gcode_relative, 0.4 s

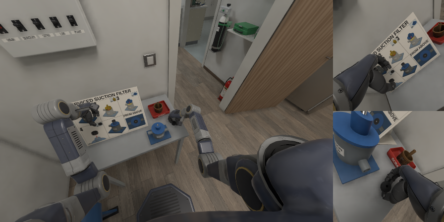R 558 -192 17, 0 0 -100, 77 64 0, 30, tips 15 21 124, 24 67 125, 6 65 126, -10 40 66, -22 39 60. L 522 249 266, 0 0 -100, -100 0 0, 44, tips 15 -18 124, 23 -76 125, 6 -77 125, -10 -41 66, -21 -39 59. Base. Camera 108 -19 751, 61 -16 -78, -25 -97 0

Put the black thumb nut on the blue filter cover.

T1 G91 G1 X0.8 Y1.7 Z14.4 A-0.2 B-0.3 C11.6 S13.6
T1 M100 (thumb) 0.1 5.2 -1.3
T1 M100 (index) -0.3 -2.0 -0.6
T1 M100 (middle) 0.0 -2.3 -0.4
T1 M100 (ring) 0.4 0.0 -5.0
T1 M100 (little) 1.5 1.0 -4.4
